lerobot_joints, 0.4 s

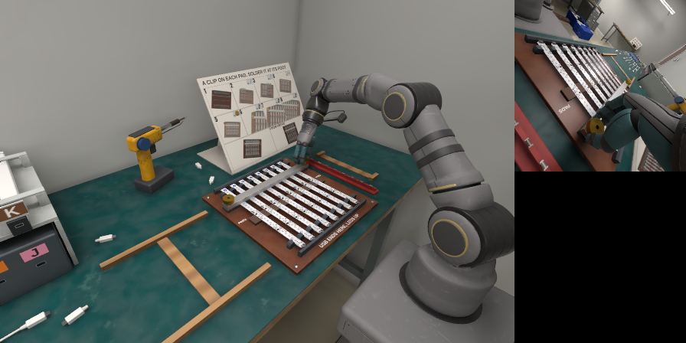R joints 24 44 3 62 29 95 -124, 502 -95 35, 0 0 -100, -17 99 0, 20, tips 12 22 104, 18 55 105, 4 54 105. Torso joints 379. Base. Camera 58 531 450, 62 -59 -52, -68 -73 2
{"j1.pos": 24.4, "j2.pos": 43.7, "j3.pos": 3.1, "j4.pos": 62.3, "j5.pos": 28.6, "j6.pos": 94.7, "j7.pos": -124.4, "grip.pos": 25, "thumb_x.pos": 12.4, "thumb_y.pos": 21.7, "thumb_z.pos": 104.1, "index_x.pos": 18.4, "index_y.pos": 54.9, "index_z.pos": 105.3, "middle_x.pos": 3.8, "middle_y.pos": 53.7, "middle_z.pos": 105.2, "t1.pos": 378.7, "forward.pos": 0.0, "left.pos": 0.0, "turn_left.pos": 0.0}

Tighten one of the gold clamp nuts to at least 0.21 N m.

{"j1.pos": 24.9, "j2.pos": 40.9, "j3.pos": 2.5, "j4.pos": 66.9, "j5.pos": 30.9, "j6.pos": 90.4, "j7.pos": -120.9, "grip.pos": 6, "thumb_x.pos": 17.4, "thumb_y.pos": 56.7, "thumb_z.pos": 88.1, "index_x.pos": 16.6, "index_y.pos": 30.8, "index_z.pos": 94.5, "middle_x.pos": 3.8, "middle_y.pos": 40.8, "middle_z.pos": 99.8, "t1.pos": 378.7, "forward.pos": 0.0, "left.pos": 0.0, "turn_left.pos": 0.0}
